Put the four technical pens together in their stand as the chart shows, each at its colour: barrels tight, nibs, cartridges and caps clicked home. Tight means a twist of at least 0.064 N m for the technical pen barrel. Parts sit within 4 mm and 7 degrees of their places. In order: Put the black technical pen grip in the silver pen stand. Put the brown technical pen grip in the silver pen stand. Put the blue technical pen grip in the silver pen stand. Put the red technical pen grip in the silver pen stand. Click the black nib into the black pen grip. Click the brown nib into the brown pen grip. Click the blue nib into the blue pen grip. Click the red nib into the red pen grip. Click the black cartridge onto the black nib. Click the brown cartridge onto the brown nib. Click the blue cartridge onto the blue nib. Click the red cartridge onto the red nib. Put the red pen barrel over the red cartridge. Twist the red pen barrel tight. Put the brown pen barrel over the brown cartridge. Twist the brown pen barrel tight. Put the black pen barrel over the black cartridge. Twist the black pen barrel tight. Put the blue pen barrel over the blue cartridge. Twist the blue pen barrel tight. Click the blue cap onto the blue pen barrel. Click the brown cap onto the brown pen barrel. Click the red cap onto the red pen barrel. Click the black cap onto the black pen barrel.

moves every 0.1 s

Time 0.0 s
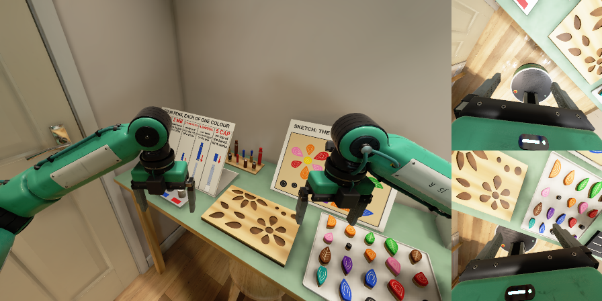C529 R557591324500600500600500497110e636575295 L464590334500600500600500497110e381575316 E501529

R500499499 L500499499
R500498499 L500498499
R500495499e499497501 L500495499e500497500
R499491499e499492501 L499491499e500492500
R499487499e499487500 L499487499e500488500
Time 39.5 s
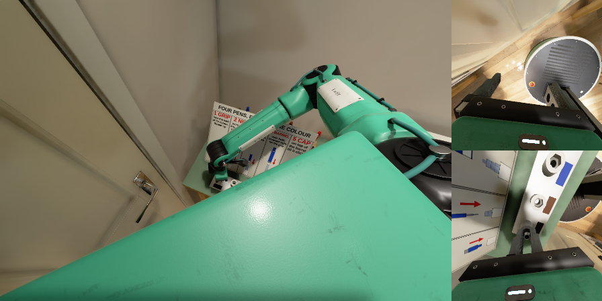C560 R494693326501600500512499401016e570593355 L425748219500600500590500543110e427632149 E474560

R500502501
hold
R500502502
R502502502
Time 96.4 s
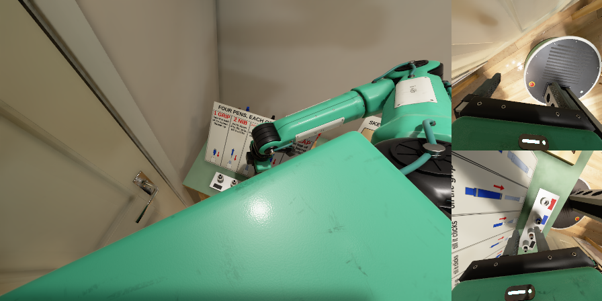C560 R529664324500600500512500401033e614580339 L425748219500600500590500543110e427632149 E474560

R510455526
R510457526
R511457528500501500500
R513460530
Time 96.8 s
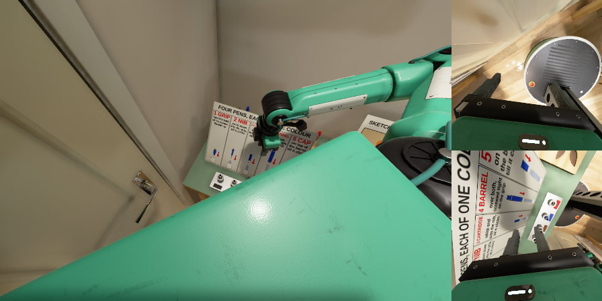C560 R533646336499600500511500401033e622568335 L425748219500600500590500543110e427632149 E474560

R515463534
R516467538
R517472543501501499500
R518479546501502500500
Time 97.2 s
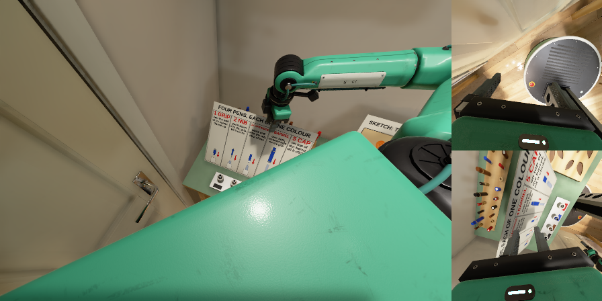C560 R540633353500600500510500400033e628561330 L425748220500600500590500543110e426632149 E474560

R519486548
R519495547500501500500
R518503547
R517513545500501499500e493500508
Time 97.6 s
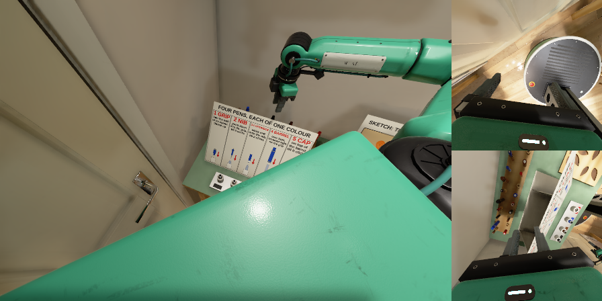C560 R548632374499600499508499400033e629560329 L425748219500600500590500543110e426632149 E474560

R516522541501501499500
R514534534501501500500
R511543524
R506548514
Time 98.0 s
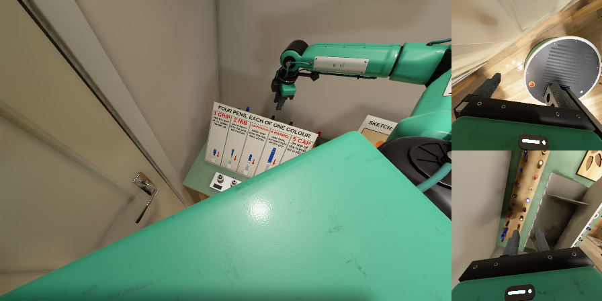C560 R554648387499600499507499400033e625563333 L425748219500600500590500543110e427632149 E474560

R502551506
R499552501
R498553499e485516511
R499552499
